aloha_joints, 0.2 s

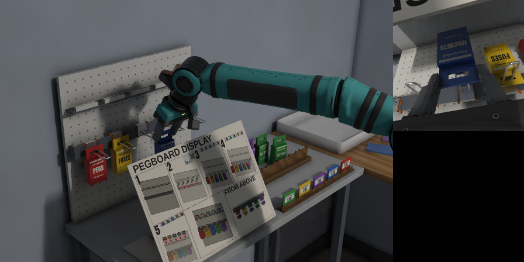R joints -29 6 84 -12 62 23, 747 333 1076, 50 7 -86, -16 99 -1, 54. Camera -416 1041 1672, 75 -53 -40, -57 -82 0
[-0.504, 0.102, 1.468, -0.203, 1.078, 0.393, 0.49]

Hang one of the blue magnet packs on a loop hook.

[-0.496, 0.125, 1.470, -0.202, 1.047, 0.390, 0.42]
